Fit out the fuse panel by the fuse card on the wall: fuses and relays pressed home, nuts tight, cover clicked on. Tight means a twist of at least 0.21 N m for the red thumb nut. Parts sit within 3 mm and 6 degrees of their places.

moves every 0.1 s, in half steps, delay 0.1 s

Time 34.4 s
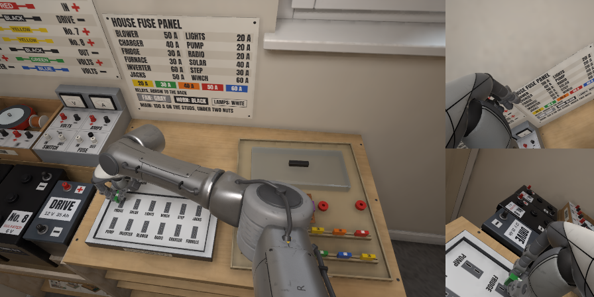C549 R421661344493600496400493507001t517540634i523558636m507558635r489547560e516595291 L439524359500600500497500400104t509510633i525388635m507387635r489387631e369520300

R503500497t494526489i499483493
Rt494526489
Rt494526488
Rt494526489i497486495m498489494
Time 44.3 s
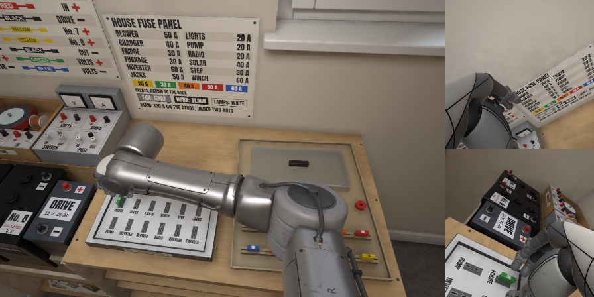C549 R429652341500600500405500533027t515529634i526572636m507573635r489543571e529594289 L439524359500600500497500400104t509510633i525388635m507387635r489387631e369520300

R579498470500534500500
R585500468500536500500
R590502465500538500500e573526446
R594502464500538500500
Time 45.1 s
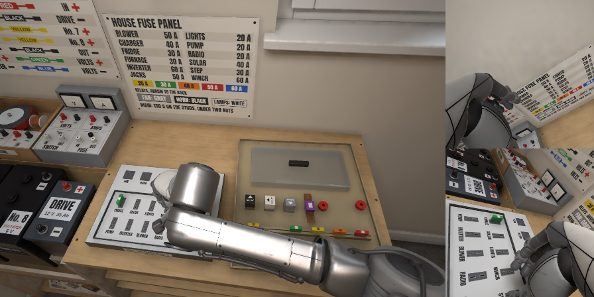C549 R465652329500600501436500577028t515529634i526573636m507573635r489543571e560606267 L439524359500600500497500400104t509510633i525388635m507387635r489387631e369520300

R599502467500538498500
R599502467498538499500
R597504467498536499500
R594504470500534498500e547492441
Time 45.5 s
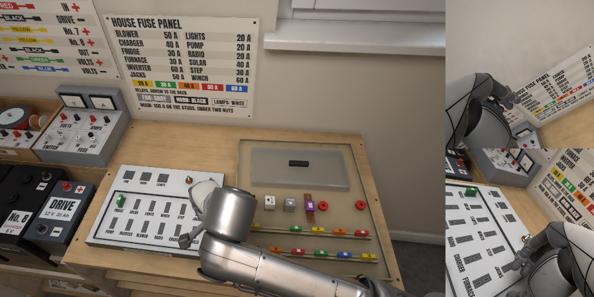C549 R486652322500600500460500592028t515529634i526573636m507573635r489543571e572609251 L439524359500600500497500400104t509510633i525388635m507387635r489387631e369520300

R590504473500532498500
R584506475500530498500
R580506474498528499500
R572506474498526499500
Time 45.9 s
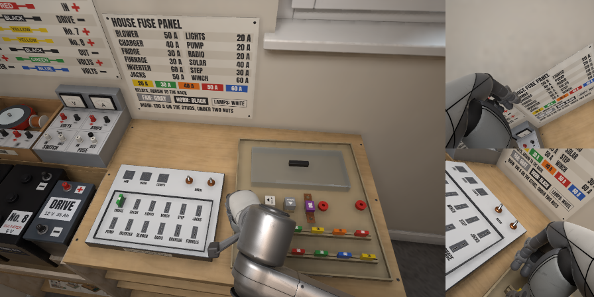C549 R506653317500600500483500599028t515529634i526573636m507573635r489543571e582607237 L439524359500600500497500400104t509510633i525388635m507387635r489387631e369520300

R562506474500522498500
R554510476500520498500
R547516480500516498500
R541528481500514498500
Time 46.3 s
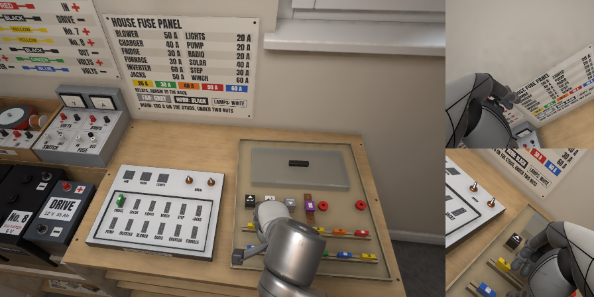C549 R520654312500600499500501600028t515529634i526573636m507573635r489543571e588605227 L440524359500600500497500400104t509510633i525388635m507387635r489387631e369520300

R535540485500512500500e505504470
R524544490500508500500
R511538495
R501530498
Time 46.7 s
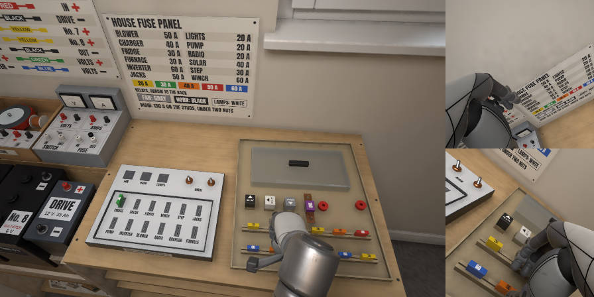C549 R528662309500600499508501600028t515529634i526573636m507573635r489543571e589606220 L440524359500600500497500400104t509510633i525388635m507387635r489387631e369520300

R498524499
R498518499
R500510498
R499504496
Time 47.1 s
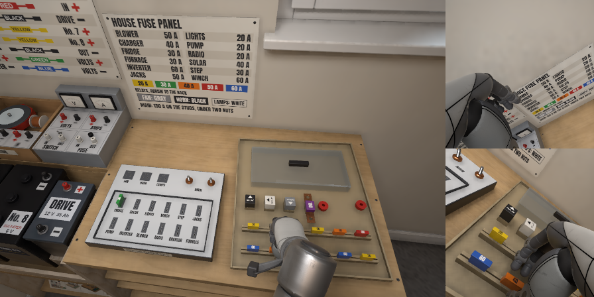C549 R528668309500600499509501600028t515529634i526573636m507573635r489543571e587609218 L439524359500600500497500400104t509510633i525388635m507387635r489387631e369520300

hold
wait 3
R498498499
R496498499
hold
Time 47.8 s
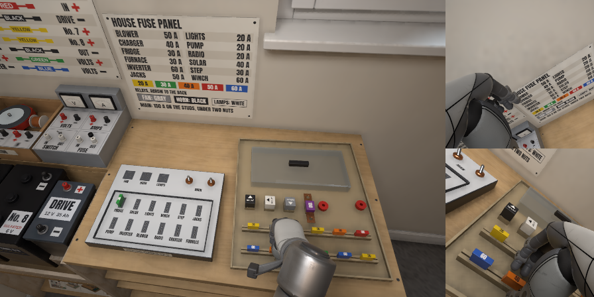C549 R528669309500600499509501600028t515529634i526573636m507573635r489543571e587609218 L439524359500600500497500400104t509510633i525388635m507387635r489387631e369520300

hold
R496496499501500498500t500501500i500499500
R494496500t501504500i500495500m500496500
Rt501505500i500494500m500495500
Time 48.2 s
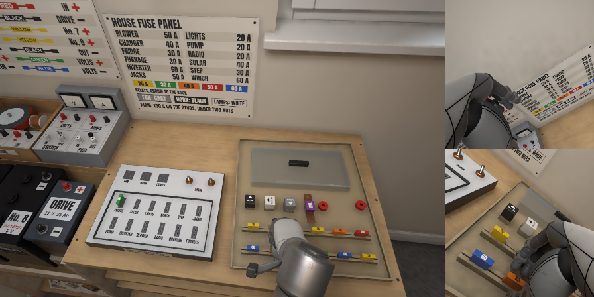C549 R528669309501600499509501600028t515529634i526572636m507573635r489543571e587609218 L440524359500600500497500400104t509510633i525388635m507387635r489387631e369520300

Ri500494500
Rt501504500i500494500m500495500
Rt501504500i500494500m500495500
Ri500494500m500495500
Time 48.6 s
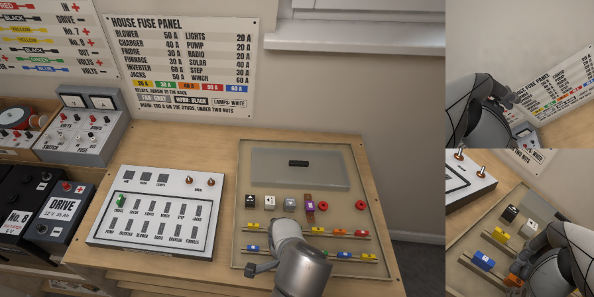C549 R527669309501600499509500600016t516534634i526565636m507568635r489543571e586610218 L439524359500600500497500400104t509510633i525388635m507387635r489387631e369520300

Rt501504500i500494500m500495500
Rt501504500i500494499m500495500
Ri499495499m500495500
Rt500499500i499499499m500495500
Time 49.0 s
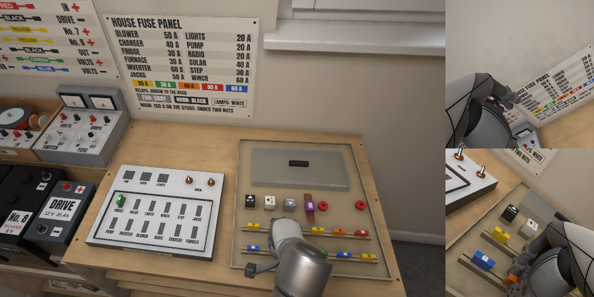C549 R527669309501600499509500600006t516538634i526559636m507561635r489543571e586610218 L440524359500600500497500400104t509510633i525388635m507387635r489387631e369520300

Rt500504499i499497499m500499499
Rt501511497i499495498m499497498r500501498
Rt502517494i498492497m499496497r500500497
Rt502517494i498491497m499494497r500500497
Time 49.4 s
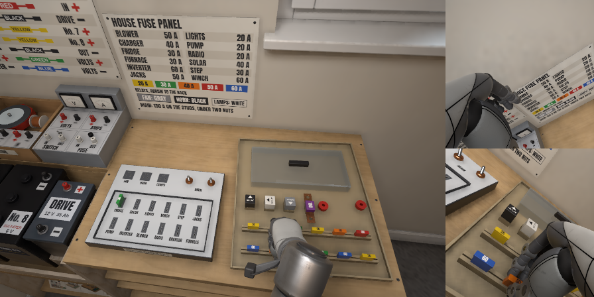C549 R527669309501600499509500600004t516538634i526558636m507559635r489543571e586610218 L440524359500600500497500400104t509510633i525388635m507387635r489387631e369520300

Rt501516495m500493497r500500497
Rt501515495i498490497r500500497
Rt501515495r500500497
Rt501515495r500500497
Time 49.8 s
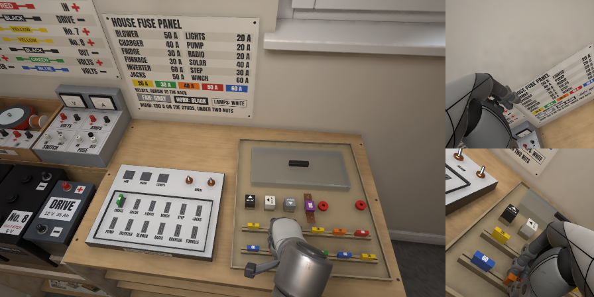C549 R527669309501600500509500600003t517540634i526558636m507559635r489544567e586610218 L439524359500600500497500400104t509510633i525388635m507387635r489387631e369520300

Rt501515495r500501497
Rt501515495r500501497
Rt501515495i497491496r500501497
R497496497t501515495r500501498
